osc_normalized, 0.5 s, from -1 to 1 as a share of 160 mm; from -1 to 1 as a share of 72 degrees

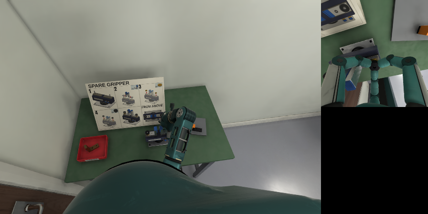R 422 -185 90, 0 1 -100, -84 -54 0, 16, tips 0 -17 135, 15 9 134, -13 7 134. Base. Camera 98 -23 845, 54 -18 -82, -32 -95 0

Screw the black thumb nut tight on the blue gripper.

[0.000, -0.004, 0.001, -0.001, -0.003, -0.415, 0.99, 0.000, 0.000, 0.000, 0.000, 0.000, 0.000, 0.000, 0.000, 0.000, 0.000, 0.000, 0.000]
